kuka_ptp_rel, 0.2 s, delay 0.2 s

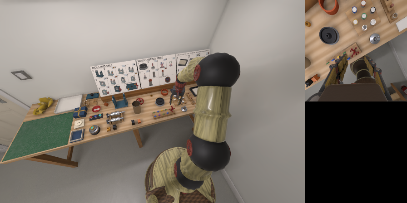R joints 22 11 25 100 0 44 9, 522 -195 166, 0 0 -100, -52 -85 0, 60. Torso joints 255. Camera 49 166 890, 59 -19 -79, -30 -95 0

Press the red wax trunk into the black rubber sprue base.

PTP_REL {A1 -0.34, A2 1.89, A3 1.45, A4 -0.31, A5 -0.01, A6 -3.00, A7 0.34}
